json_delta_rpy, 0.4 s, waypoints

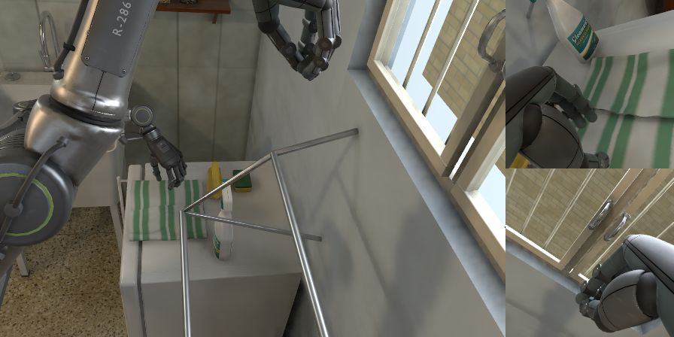R 668 4 920, 28 0 -96, 96 0 28, 0, tips 18 54 146, 27 61 150, 5 59 148, -15 61 145, -33 63 130. L 483 647 76, 3 -4 -100, -70 71 -5, 43, tips 18 -25 148, 25 -85 149, 5 -86 149, -15 -86 145, -33 -88 130. Camera 503 -491 1190, 18 72 -67, 98 -15 11

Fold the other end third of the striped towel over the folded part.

{"right": {"position": {"x": 0.7, "y": -0.5, "z": -0.3}, "thumb": {"thumb_x": 3.3, "thumb_y": 23.5, "thumb_z": -11.4}, "index": {"index_x": -3.6, "index_y": -16.6, "index_z": -7.9}, "middle": {"middle_x": 0.2, "middle_y": -5.5, "middle_z": -2.9}, "ring": {"ring_x": 0.0, "ring_y": -0.1, "ring_z": 0.0}, "little": {"little_x": 0.1, "little_y": 0.0, "little_z": 0.0}}, "left": {"position": {"x": 1.8, "y": 12.2, "z": -2.9}, "rotation": {"roll": 0.1, "pitch": -0.5, "yaw": 30.5}, "grip": 0.36, "thumb": {"thumb_x": 0.0, "thumb_y": -2.0, "thumb_z": -0.1}, "index": {"index_x": 0.2, "index_y": 1.2, "index_z": 0.0}, "middle": {"middle_x": 0.0, "middle_y": -1.1, "middle_z": 1.0}, "ring": {"ring_x": 0.0, "ring_y": 0.3, "ring_z": 0.0}, "little": {"little_x": 0.1, "little_y": -0.1, "little_z": 0.0}}}
